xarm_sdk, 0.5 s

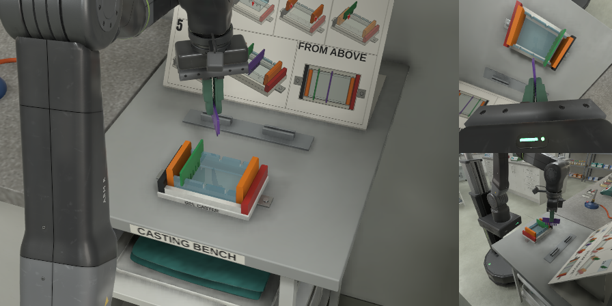R 563 -60 119, 0 0 -100, -40 92 0, 3. Camera -337 -301 815, 74 18 -65, 22 -98 -1
arm.set_servo_cartesian([563.4, -59.9, 118.9, -179.8, 0.1, -156.6])
arm.set_gripper_position(24)

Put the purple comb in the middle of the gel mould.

arm.set_servo_cartesian([523.6, -68.3, 119.1, -179.8, 0.1, -176.8])
arm.set_gripper_position(27)
